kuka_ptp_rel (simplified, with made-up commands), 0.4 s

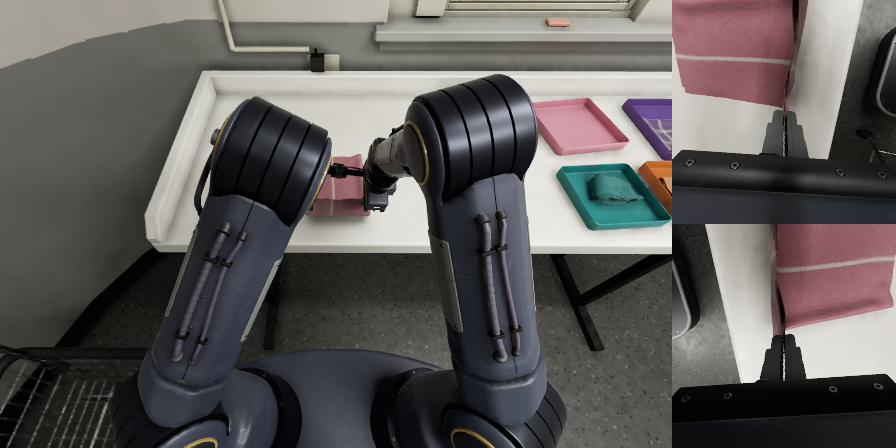R joints -40 51 -37 98 23 26 -96, 541 -78 111, 29 10 -95, 96 0 29, 2. L joints -48 59 -50 96 46 33 -111, 543 67 111, 28 -10 -95, -96 1 -28, 2. Torso joints 596. Base. Head 0 56. Camera 44 0 748, 56 0 -83, 0 -100 0

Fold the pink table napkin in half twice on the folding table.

R: PTP_REL {A1 3.39, A2 5.12, A3 -2.30, A4 -17.79, A5 -1.65, A6 24.22, A7 3.76}
R: GRIP(1.1)
L: PTP_REL {A1 4.87, A2 5.01, A3 -3.35, A4 -17.74, A5 -6.48, A6 22.89, A7 9.11}
L: GRIP(0.0)
